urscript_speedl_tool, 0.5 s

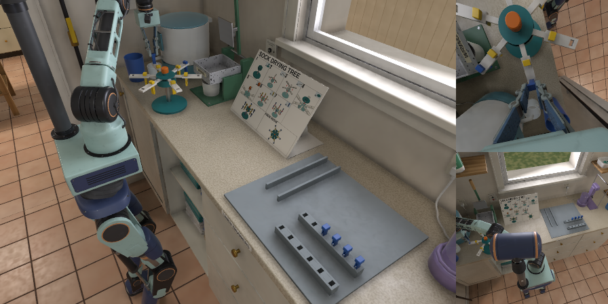R -358 572 1462, 0 100 0, -87 0 -49, 19. Base. Camera 793, 0 63 78, 100 0 0

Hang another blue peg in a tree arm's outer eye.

speedl(in_tool([0.000, -0.001, 0.009, 0.00, 0.00, 0.00]), a=5)
rq_move(255)
set_base([0.000, 0.000, 0.000])
